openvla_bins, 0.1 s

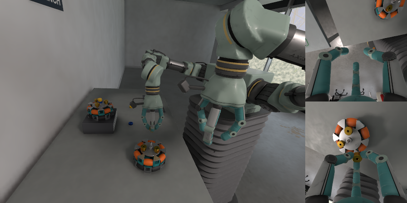R -1 114 645, 0 97 22, 0 -22 97, 18, tips 0 -15 146, 16 11 147, -15 10 146. L 150 80 367, -7 91 40, -40 -39 83, 44, tips 0 30 146, 26 -15 147, -26 -15 147. Base. Camera 513, 7 -91 -41

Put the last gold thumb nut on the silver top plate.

128 133 128 134 98 120 6 128 128 128 127 129 127 128 128 127 128 128 128 128 128 128 80 128 128 128 128 128 128 128 128 128 128 128 128
